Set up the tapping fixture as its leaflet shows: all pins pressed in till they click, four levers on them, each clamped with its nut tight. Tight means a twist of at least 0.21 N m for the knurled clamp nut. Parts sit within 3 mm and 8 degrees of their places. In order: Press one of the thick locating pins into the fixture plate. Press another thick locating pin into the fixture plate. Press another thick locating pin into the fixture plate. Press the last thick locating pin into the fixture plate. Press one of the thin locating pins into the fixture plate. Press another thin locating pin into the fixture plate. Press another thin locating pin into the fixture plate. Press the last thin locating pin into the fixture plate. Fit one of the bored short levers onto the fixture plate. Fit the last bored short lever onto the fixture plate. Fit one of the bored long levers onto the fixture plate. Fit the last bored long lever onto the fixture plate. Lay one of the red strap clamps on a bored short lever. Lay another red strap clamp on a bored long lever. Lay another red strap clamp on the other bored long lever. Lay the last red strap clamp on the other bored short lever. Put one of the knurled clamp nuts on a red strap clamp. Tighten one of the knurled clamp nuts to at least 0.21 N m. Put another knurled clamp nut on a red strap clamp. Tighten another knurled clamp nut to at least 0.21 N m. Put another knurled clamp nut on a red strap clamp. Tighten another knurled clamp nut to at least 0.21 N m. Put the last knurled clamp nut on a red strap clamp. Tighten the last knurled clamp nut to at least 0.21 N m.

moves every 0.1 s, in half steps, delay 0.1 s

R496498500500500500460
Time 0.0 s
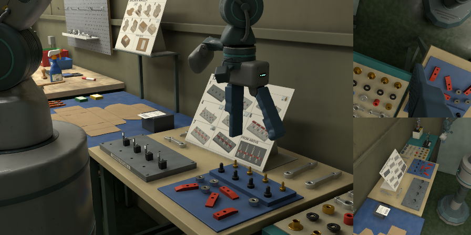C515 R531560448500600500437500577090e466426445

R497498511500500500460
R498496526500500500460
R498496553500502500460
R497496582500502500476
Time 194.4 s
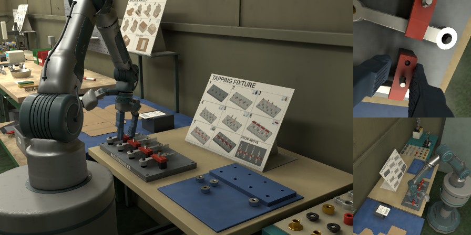C515 R443621623487599492417485446030e435487565

hold
hold
R498482496
R499466494500500500511
R508454485502496499500
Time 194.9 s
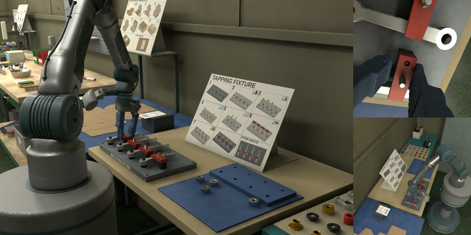C515 R443620623487599492417485446029e435487564

R521456471502492499500
R542470450501486497500
R559488431501482497500
R570496417503478496500
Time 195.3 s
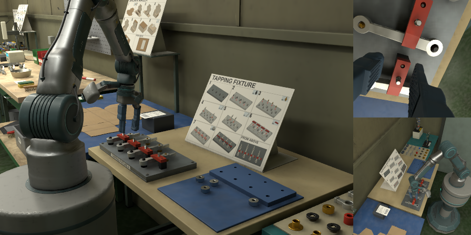C515 R447612618489599492420486441040e435481557

R575498410503474496500
R576498407503474496500
R577498409502474495500
R578496411502474495500
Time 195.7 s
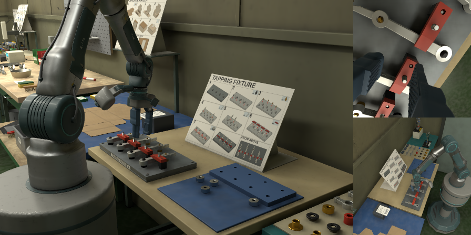C515 R463612600492599493431489428040e441476547

R577498409502474495500
R577498409503474496500
R577498409503474496500
R577498409503474496500
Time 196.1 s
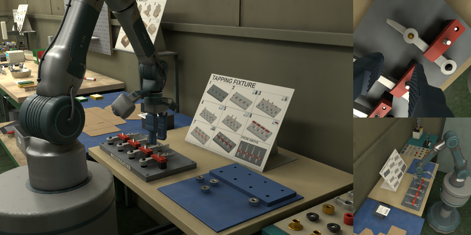C515 R479612581495600495446493416040e447473537

R577500409502474495500
R578506411502474495500
R576514412503476496500
R574522413503476496500
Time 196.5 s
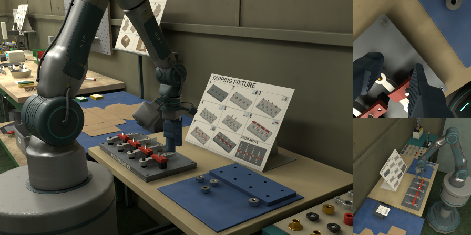C515 R495613563498600497463497407040e453472528

R573526415503476496500
R564524427501478497500
R552522440501484497500
R535524459501488497500
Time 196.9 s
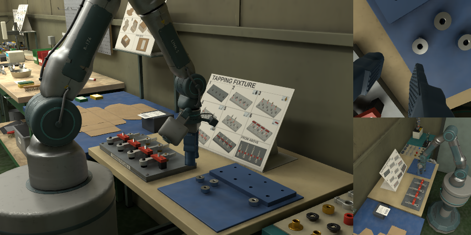C515 R510618546499600500480500402040e463474521

R521524476
R508514489
hold
R498498501499498498500
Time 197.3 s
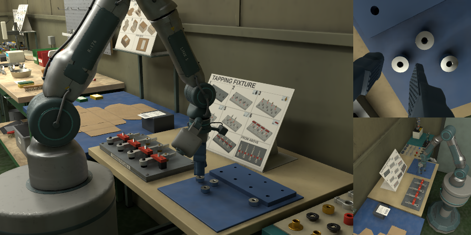C515 R515623539499600501485501401040e469477520

R498498501499498498500
hold
hold
hold
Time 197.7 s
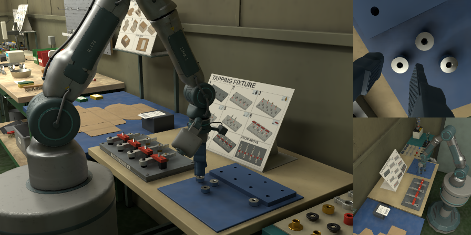C515 R515623539500600500486500401040e469477520

hold
R496498502
hold
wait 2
R496514502
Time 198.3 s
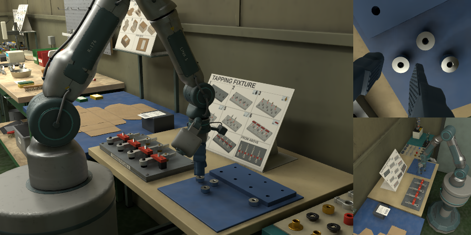C515 R515623540500600500486500401040e469477520

R496528502
R497536504
R498532505
R498522505
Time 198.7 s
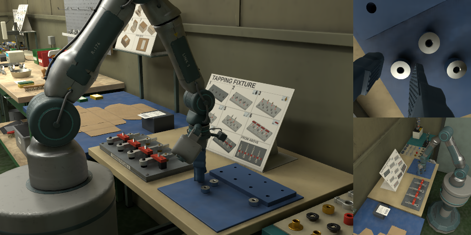C515 R515629540500600500486500401040e473480522

R499510503
hold
hold
R497502499500500500460
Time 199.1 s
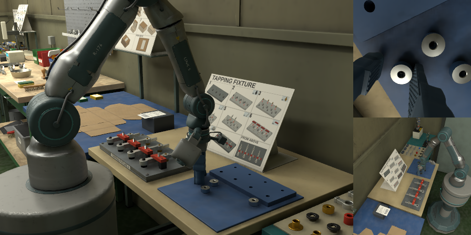C515 R515631541500600500486500401040e475482523

hold
hold
hold
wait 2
R497488499
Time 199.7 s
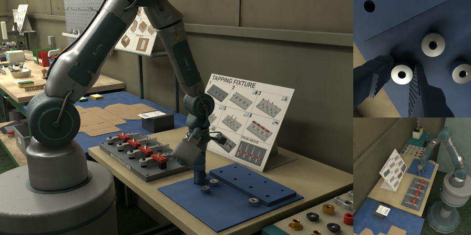C515 R515631541500600500486500401027e475482523

R496474502
R488458508500494500500
R473450518500484500500
R455450534500470500500
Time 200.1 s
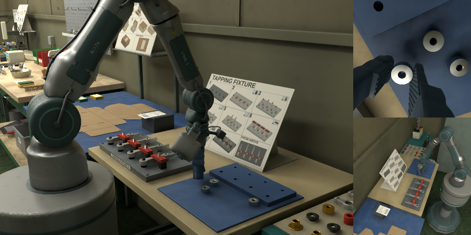C515 R514626542500600500489500401027e472479522

R437458548500460500500
R426462558500454500500
R421462561501450502500
R423462560501450502500
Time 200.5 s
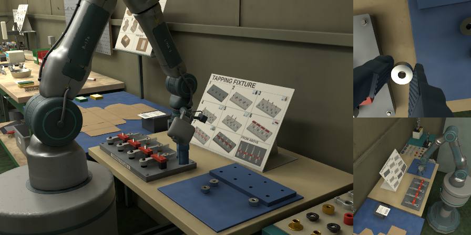C515 R501617552501600499518499402027e459473524

R429466554501454502500
R441474544503462501500
R454486533504470503500
R469498523502480504500
